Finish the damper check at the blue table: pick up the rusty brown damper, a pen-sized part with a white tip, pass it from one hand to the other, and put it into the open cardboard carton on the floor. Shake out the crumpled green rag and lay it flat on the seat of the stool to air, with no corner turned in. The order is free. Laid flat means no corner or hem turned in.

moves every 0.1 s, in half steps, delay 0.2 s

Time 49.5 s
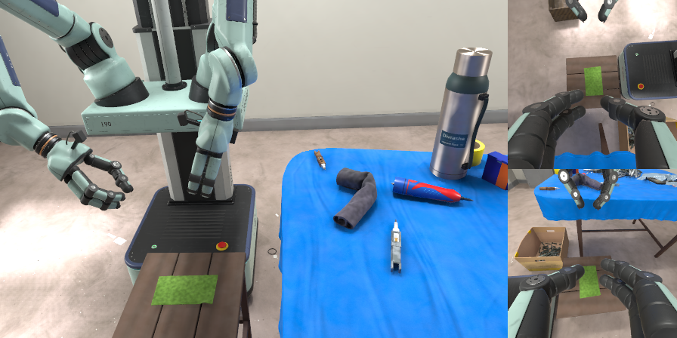C531 R406630442576564485481500402026t500475677i515523678m485524678e337507488 L458622436466594501505501600026t500525676i515476678m485477678e486492495

R499500498500500500500
R500500500
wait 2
Rt500494503i500507503m500506502
Rt500474507i500525506m500526506
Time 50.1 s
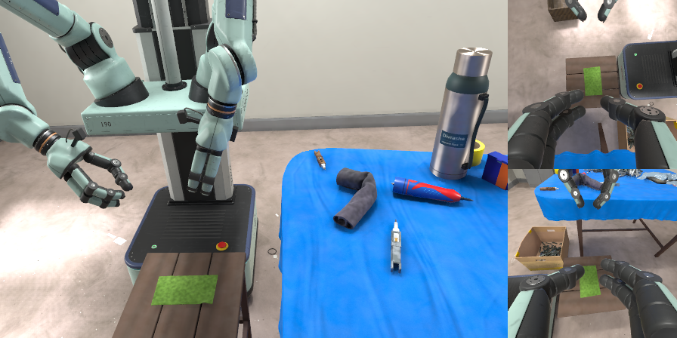C531 R406630442575564485481500402026t500475677i515523678m485524678e337506489 L458622437466594502506500600026t500525676i515476678m485477678e486492496

Rt500454505i500549504m500546504
Rt500447498i500554498m500551499
Rt500459494m500542494
Rt500477494i500523494m500525494
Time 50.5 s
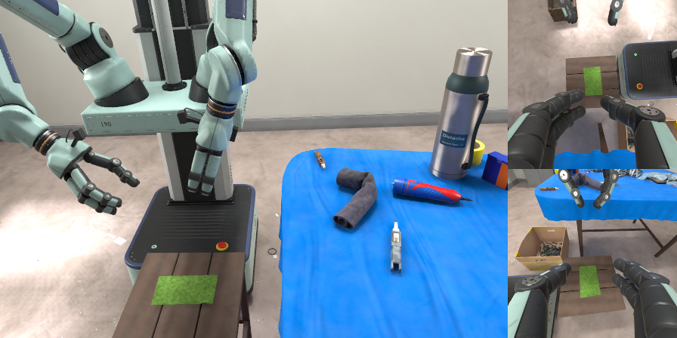C531 R406630442575564485481500402094t500441684i515558684m485557684e337506489 L458622437466594502506500600026t500525676i515476678m485477678e486492496

Rt500489496i500511497
hold
hold
Rm500501500e494502500
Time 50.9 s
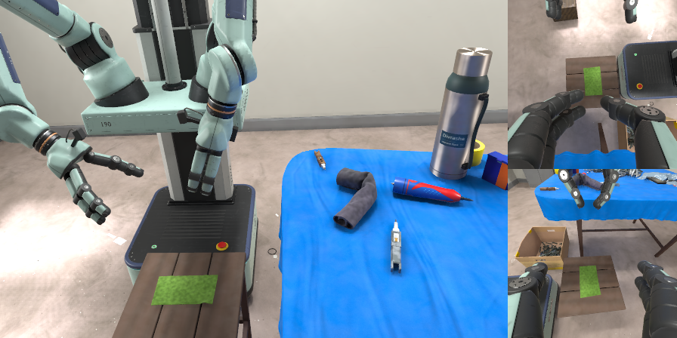C531 R406630442575564485481500402152t500409677i515590678m485589678e337506489 L458622437466594502506500600026t500525676i515476678m485477678e486492496

Re484504502
R500500500t500501500e477506502
Rm500499500e475508501 Lt500501500m500499500
R516494502501500502500t500505500i500496500m500496500 L512486504499496503500t500502500i500498500m500497500
